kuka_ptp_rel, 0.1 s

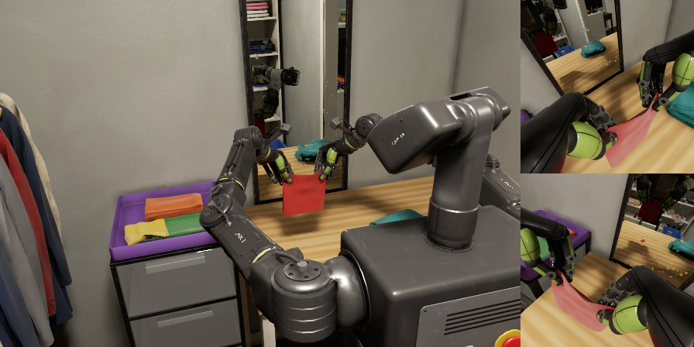R joints 92 20 -77 57 88 -59 33, 672 -34 1070, -9 43 -90, 98 20 -1, 2, tips 15 37 125, 21 54 126, 4 54 125, -13 47 122, -28 49 109. L joints 85 18 -58 50 82 -69 16, 676 67 1070, -14 -42 -90, -95 32 0, 0, tips 18 -42 123, 24 -56 126, 3 -53 125, -12 -48 121, -27 -51 110. Torso joints 406. Base. Camera -412 358 1580, 90 -17 -40, -21 -98 -6

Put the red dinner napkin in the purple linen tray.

R: PTP_REL {A1 -0.02, A2 -0.38, A3 -0.01, A4 -0.60, A5 0.06, A6 -0.01, A7 -0.27}
R: GRIP(0.0)
L: PTP_REL {A1 0.00, A2 -0.14, A3 0.07, A4 -0.58, A5 0.13, A6 0.02, A7 -0.45}
L: GRIP(0.6)
SET_base({forward 6.1, left 8.3, turn_left 0.08})
